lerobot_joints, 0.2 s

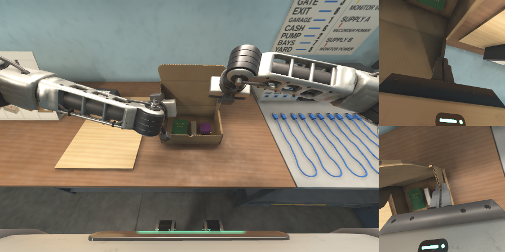R joints 78 37 -81 114 -127 89 80, 488 -120 177, 49 -3 -87, -9 -100 -2, 2. L joints 90 31 -115 123 16 -86 113, 490 101 162, 86 4 -50, -6 100 -2, 2. Torso joints 449. Base. Head 0 52. Camera 115 0 495, 62 0 -79, 0 -100 0
{"right_j1.pos": 78.0, "right_j2.pos": 37.2, "right_j3.pos": -81.0, "right_j4.pos": 113.7, "right_j5.pos": -127.0, "right_j6.pos": 89.1, "right_j7.pos": 79.9, "right_grip.pos": 2, "left_j1.pos": 89.7, "left_j2.pos": 31.2, "left_j3.pos": -114.8, "left_j4.pos": 123.4, "left_j5.pos": 16.4, "left_j6.pos": -86.3, "left_j7.pos": 113.0, "left_grip.pos": 2, "t1.pos": 449.0, "forward.pos": 0.0, "left.pos": 0.0, "turn_left.pos": 0.0, "pan.pos": -0.1, "tilt.pos": 51.9}

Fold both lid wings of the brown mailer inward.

{"right_j1.pos": 75.4, "right_j2.pos": 38.8, "right_j3.pos": -84.0, "right_j4.pos": 120.1, "right_j5.pos": -137.7, "right_j6.pos": 88.5, "right_j7.pos": 86.2, "right_grip.pos": 0, "left_j1.pos": 85.7, "left_j2.pos": 29.3, "left_j3.pos": -118.3, "left_j4.pos": 123.7, "left_j5.pos": 5.5, "left_j6.pos": -91.9, "left_j7.pos": 117.7, "left_grip.pos": 0, "t1.pos": 448.9, "forward.pos": 0.0, "left.pos": 0.0, "turn_left.pos": 0.0, "pan.pos": -0.2, "tilt.pos": 51.9}
